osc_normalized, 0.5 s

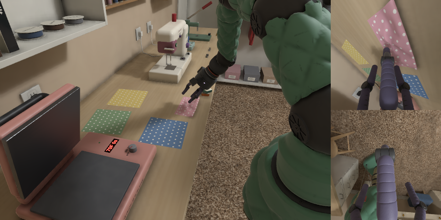R 410 -397 234, 0 0 -100, 0 -100 0, 102. L 621 33 63, 41 39 -83, -60 -57 -57, 46. Camera -76 531 553, 73 -39 -56, -47 -88 0

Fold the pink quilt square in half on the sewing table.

[0.000, 0.000, 0.000, 0.000, 0.000, 0.000, -1.00, 0.021, -0.011, -0.176, 0.000, 0.000, 0.000, 0.09]
